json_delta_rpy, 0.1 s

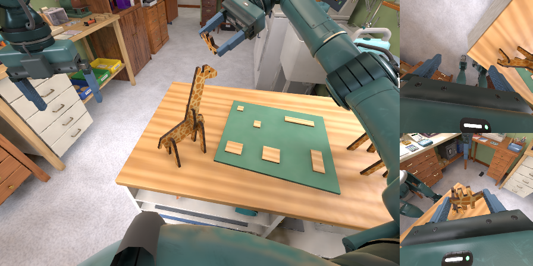R 568 -175 1176, -14 85 -50, 93 29 24, 75. L 513 182 1096, 0 0 -100, 0 -100 0, 110. Base. Camera 107 -20 1336, 68 -18 -72, -25 -97 0

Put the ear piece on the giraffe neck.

{"right": {"position": {"x": -6.1, "y": 5.7, "z": 6.1}, "rotation": {"roll": 3.2, "pitch": 2.7, "yaw": 0.4}, "grip": 0.59}}
